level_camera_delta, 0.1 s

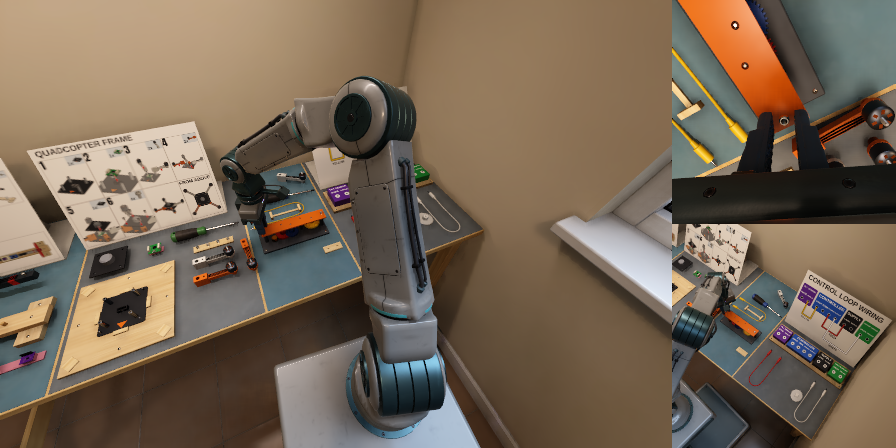R -218 567 490, 0 100 1, -2 1 -100, 18. Base. Camera 643, 0 75 66, 100 0 0

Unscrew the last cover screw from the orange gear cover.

R500500500500555501500 B500500500
